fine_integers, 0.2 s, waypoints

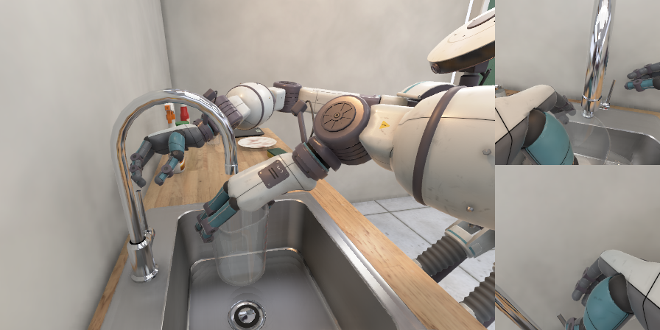R 962 17 167, 32 79 -53, 93 -37 0, 30, tips 22 32 153, 30 83 154, 6 83 154. L 783 147 122, 24 -50 -83, -91 -42 0, 119, tips 21 13 152, 30 -132 152, 5 -125 155. Camera 827 574 393, -14 -92 -36, -99 17 -3
96154,1713,16714,-19489,-13153,-10834,3009,2163,3248,15283,2953,8263,15432,597,8332,15429,78296,14671,12233,23092,-14740,7053,11900,2116,1263,15205,2950,-13202,15180,536,-12495,15500

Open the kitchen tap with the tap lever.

96634,2953,16114,-19491,-13158,-10840,2989,2174,3236,15284,2951,8272,15433,598,8347,15435,78235,14731,12341,23094,-14741,7063,10582,2024,-1964,15712,2699,-11080,15687,741,-10393,15487
